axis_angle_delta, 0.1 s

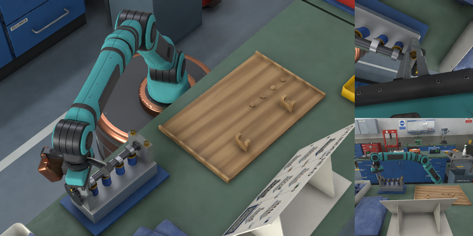R 246 -859 169, 1 0 -100, 29 -96 0, 12. Camera 888 -1550 1533, -29 57 -77, 90 43 -2

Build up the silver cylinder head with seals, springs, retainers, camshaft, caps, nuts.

position: -0.2 -0.1 0.0; rotation: -0.31 0.90 0.32 0.6; gripper: 0.0
